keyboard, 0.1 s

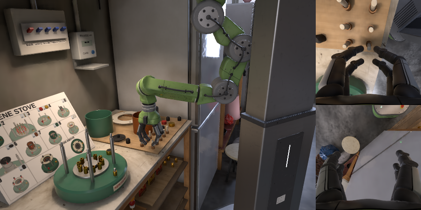R 472 316 1446, 0 100 0, -91 0 -41, 126, tips 18 -74 147, 18 74 147, -18 74 147, -18 -74 147. L -52 485 914, 0 100 0, 93 0 -36, 21, tips 18 19 147, 18 -19 147, -18 -19 147, -18 19 147. Base. Camera 542, -1 33 95, 100 4 0

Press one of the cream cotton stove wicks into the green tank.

-
